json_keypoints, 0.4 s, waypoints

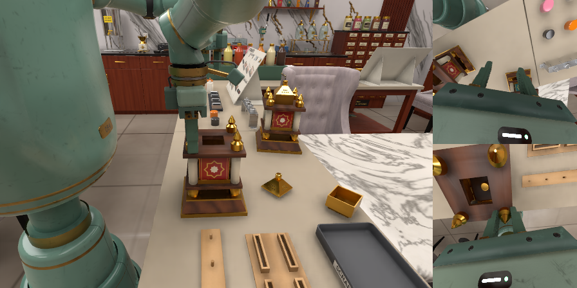R 308 -2 171, 1 -1 -100, 12 -99 1, 25. L 364 332 250, 0 0 -100, 57 82 0, 54. Base. Camera 325 -437 386, 7 89 -44, 100 -7 2
{"right": {"points": [307.2, -0.4, 291.4, 305.7, 20.8, 171.2, 311.1, -24.1, 171.7]}, "left": {"points": [364.1, 332.7, 370.3, 385.2, 362.4, 250.2, 343.0, 302.2, 250.4]}, "base": [0.0, 0.0, 0.000]}

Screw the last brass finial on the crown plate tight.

{"right": {"points": [308.1, 0.0, 291.2, 315.8, 18.3, 171.0, 301.8, -22.0, 171.5]}, "left": {"points": [364.4, 332.5, 370.3, 385.5, 362.3, 250.2, 343.3, 302.0, 250.4]}, "base": [0.0, 0.2, 0.000]}
